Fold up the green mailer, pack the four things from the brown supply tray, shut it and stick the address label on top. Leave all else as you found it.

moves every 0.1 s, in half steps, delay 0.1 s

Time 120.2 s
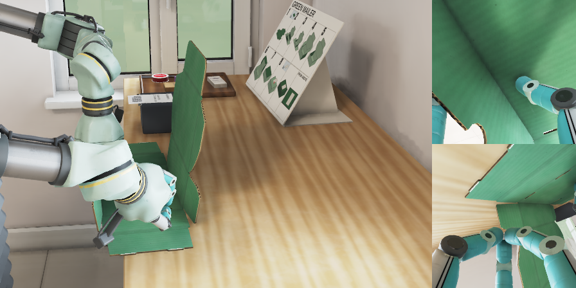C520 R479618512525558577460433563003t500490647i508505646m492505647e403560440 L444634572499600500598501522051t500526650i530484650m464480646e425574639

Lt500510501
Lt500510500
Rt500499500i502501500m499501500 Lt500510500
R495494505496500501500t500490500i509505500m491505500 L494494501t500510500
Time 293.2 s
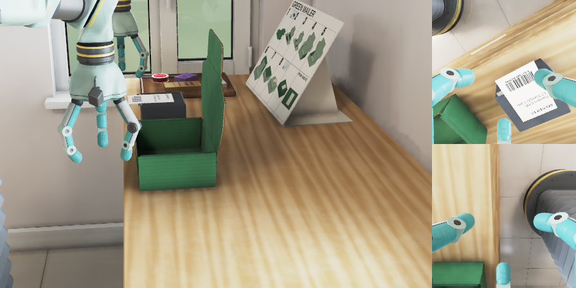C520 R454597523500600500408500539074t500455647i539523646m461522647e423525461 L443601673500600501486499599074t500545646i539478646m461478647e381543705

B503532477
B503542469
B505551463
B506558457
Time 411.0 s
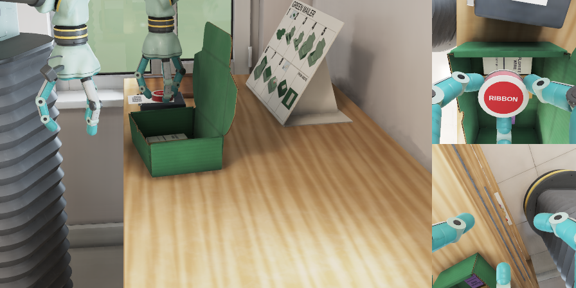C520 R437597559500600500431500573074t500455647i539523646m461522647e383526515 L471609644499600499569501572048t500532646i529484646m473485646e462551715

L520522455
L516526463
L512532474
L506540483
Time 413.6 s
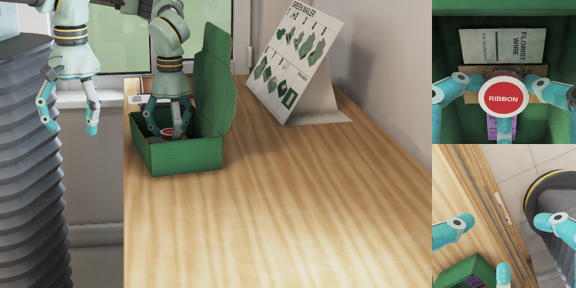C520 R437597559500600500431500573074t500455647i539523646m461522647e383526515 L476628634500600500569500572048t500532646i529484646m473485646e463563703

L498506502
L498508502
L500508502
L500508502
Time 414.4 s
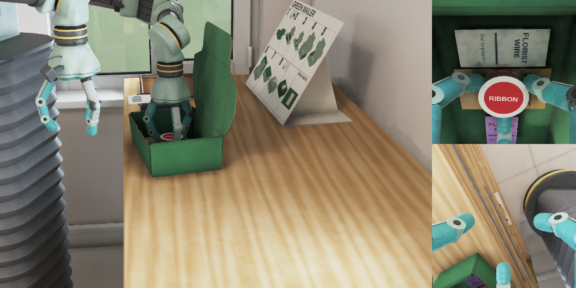C520 R437597559500600500431500573074t500455647i539523646m461522647e383526515 L476632634500600500569500572048t500532646i529484646m473485646e462565703

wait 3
Lt500495498i494504498m506503498
Lt500501500i499500500m501500500
Lt500502500i501499500m499499500
L498498502t500503500i502499500m497499500
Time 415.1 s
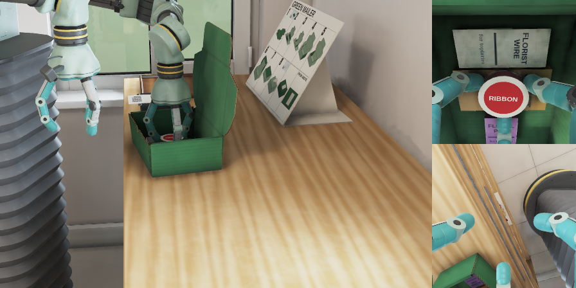C520 R437597559500600500431500573074t500455647i539523646m461522647e383526515 L476632634500600500569500572050t500533646i529483646m472484646e462566703

Lt500503500i503498500m497498500
Lt500507500i507496500m493496500
Lt500508500i510495500m492495500
Li510494500
Li508495500
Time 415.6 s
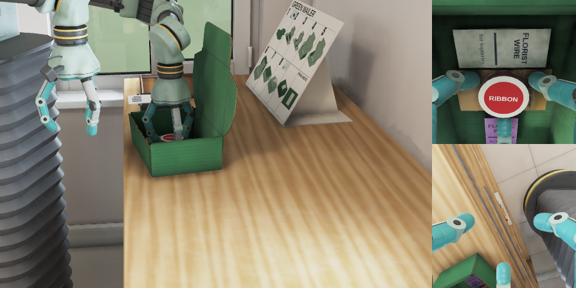C520 R437597559500600500431500573074t500455647i539523646m461522647e383526515 L476632634500600500569500572064t500540646i535480646m466481646e462566703

Lm497498501
Li503498501m498498501
Li501500501
Li497502501
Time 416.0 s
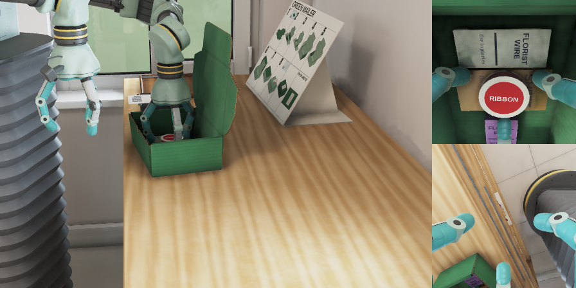C520 R437597559500600500431500573074t500455647i539523646m461522647e383526515 L476632634500600500569500572074t500543646i543475646m463479646e462566703

Li496502500
Li496503500
Li496503500
L500498502500500500500i497502500
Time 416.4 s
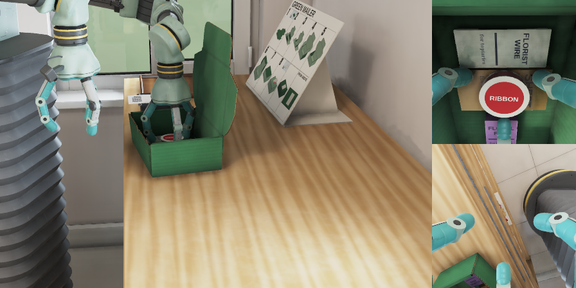C520 R437597559500600500431500573074t500455647i539523646m461522647e383526515 L476632634500600500569500572073t500543646i540477647m462478647e462566703

Lm498499500
Li497501500
Li498501500m498499500
hold
Lm499499500
hold
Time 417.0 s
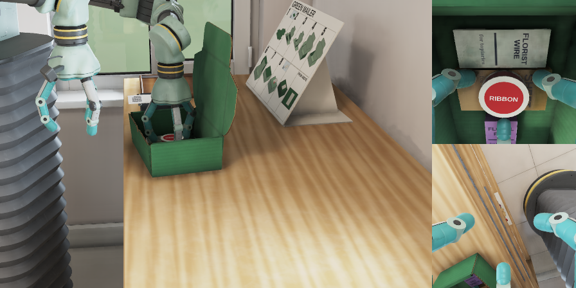C520 R437597559500600500431500573074t500455647i539523646m461522647e383526515 L476632634500600500569500572071t500543646i537479647m461477647e462566703

L498496502i500500499
L498490502
L498482502i501499500
L498474502m501501500
L498466502
L498458502
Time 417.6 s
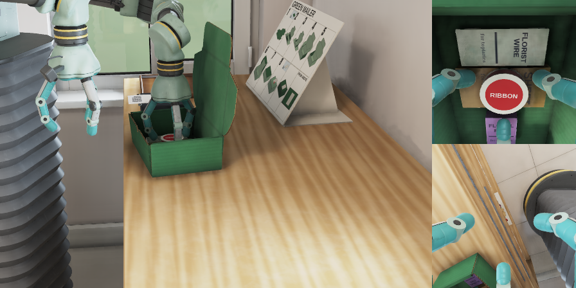C520 R437597559500600500431500573074t500455647i539523646m461522647e383526515 L476630634500600500569500572072t500543646i538478646m461477647e462564703

L495448503
L492440507
L492432510
L492428519500502500500
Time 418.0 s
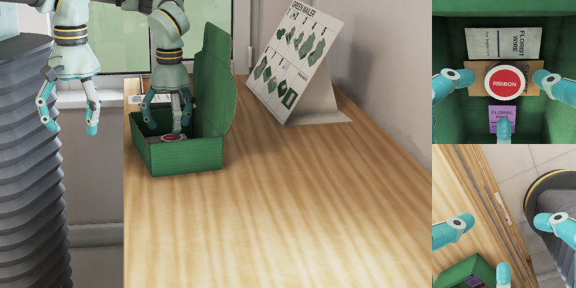C520 R437597559500600500431500573074t500455647i539523646m461522647e383526515 L475623634500600500569500572072t500543646i538478646m462478647e463560704

L486428534500508500500
L480428553500512500500
L470430571500516500500
L467428585500518502500
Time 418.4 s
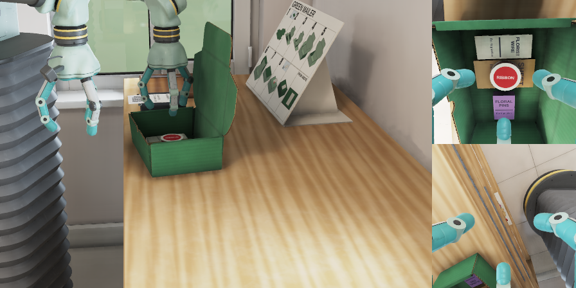C520 R437597559500600500431500573074t500455647i539523646m461522647e383526515 L474611638500600500571500570072t500543646i538478646m462478647e463552709

L472432590500520502500
L480434592502522502500
L487436595502524500500
L489436598502524500500
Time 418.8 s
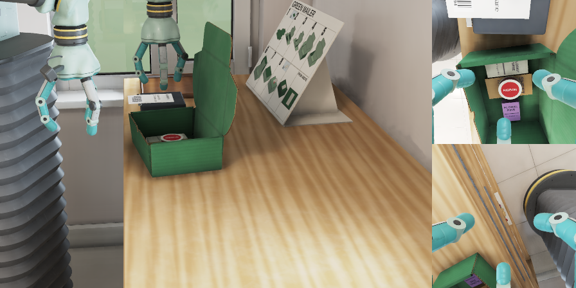C520 R437597559500600500431500573074t500455647i539523646m461522647e383526515 L469600653500600499579501562072t500543646i538478646m462478647e460545723

L488436600500524500500
L487436597500524500500
L490440594500522500500
L492446584502520502500
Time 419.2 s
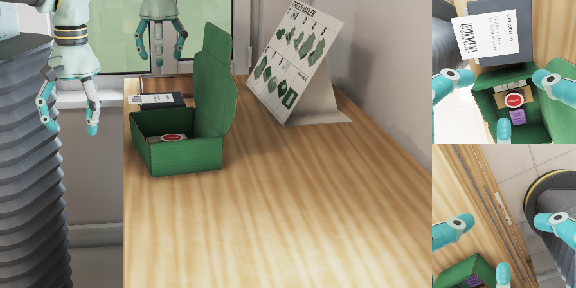C520 R437597559500600500431500573074t500455647i539523646m461522647e383526515 L468589669500600499586500550072t500543646i538478646m462478647e454537738

L493458568502516502500
L494470548502512500500
L496484528
hold
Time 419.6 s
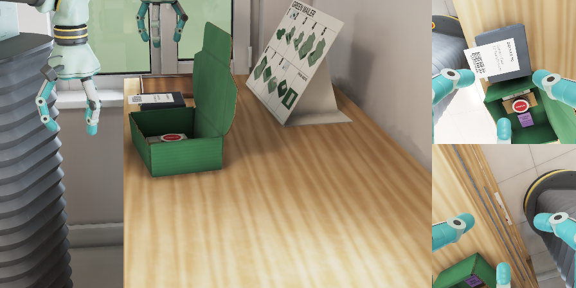C520 R437597559500600500431500573074t500455647i539523646m461522647e383526515 L467582681499600500591501541072t500543646i538478646m462478647e447533748

L497496503
L498496500500500500500
hold
hold
B500497504
